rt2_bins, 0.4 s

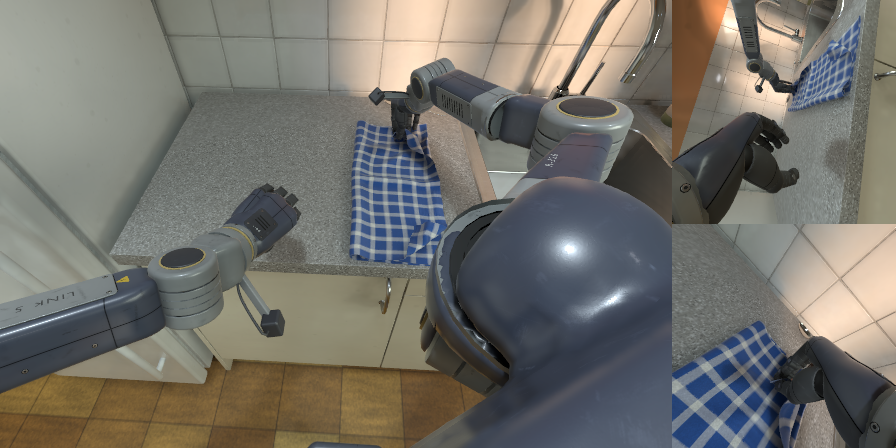R 532 -662 42, 2 -5 -100, 83 -56 4, 0, tips 14 39 124, 21 48 125, 6 49 127, -12 47 122, -28 49 109. L 433 -215 121, 59 -24 -77, 0 96 -30, 40, tips 15 -19 124, 21 -74 126, 4 -75 125, -13 -75 122, -27 -77 109. Camera 89 -52 574, 47 -42 -77, -67 -75 0

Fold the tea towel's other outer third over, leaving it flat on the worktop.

0 128 127 132 132 126 122 255 128 128 128 128 128 128 128 128 128 128 128 128 128 128 128 128 128 128 128 128 128 148 128 128 128 128 128 128 128 128 128 128 128 128 128 128 128
